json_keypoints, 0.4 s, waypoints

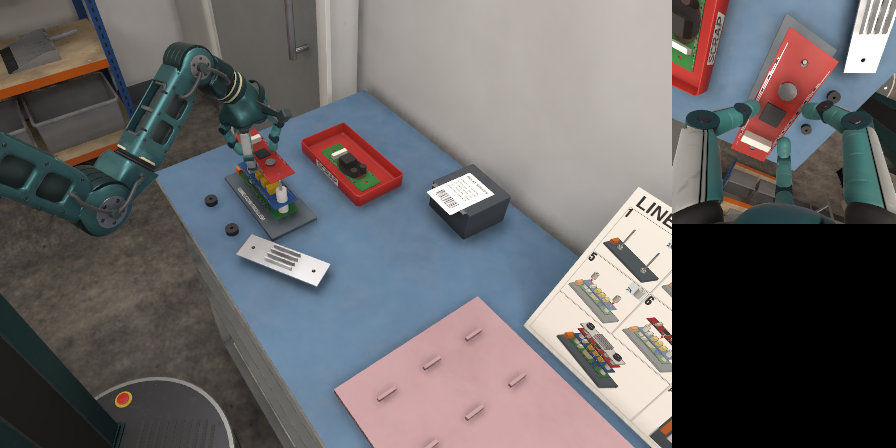R 378 380 141, 5 3 -100, -83 -55 -6, 54, tips 0 -41 153, 28 16 151, -28 16 151. Base. Camera 544 -406 790, 0 67 -74, 100 -1 -1
{"arm": {"points": [372.0, 375.4, 260.9, 409.3, 399.8, 143.5, 347.7, 359.2, 138.8], "thumb": [0.0, -40.6, 152.7], "index": [28.3, 16.3, 151.1], "middle": [-28.2, 16.3, 151.0]}, "base": [0.0, 0.0, 0.000]}

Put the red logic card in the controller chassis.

{"arm": {"points": [372.2, 375.2, 251.6, 403.5, 395.7, 133.7, 354.0, 363.1, 129.9], "thumb": [0.0, -24.9, 148.4], "index": [17.4, 10.0, 147.3], "middle": [-18.1, 9.8, 147.2]}}
